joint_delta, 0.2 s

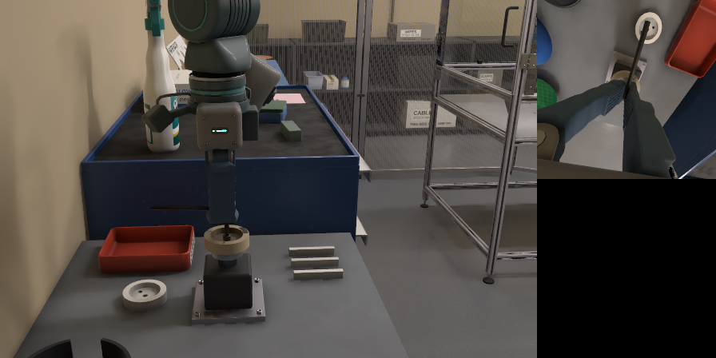R joints 27 34 102 0 43 137, 522 -250 122, 0 0 -100, 28 -96 0, 4. Torso joints 228. Camera 354 342 392, 17 -92 -34, -98 -18 0

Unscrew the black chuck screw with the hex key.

R500502501500497499496
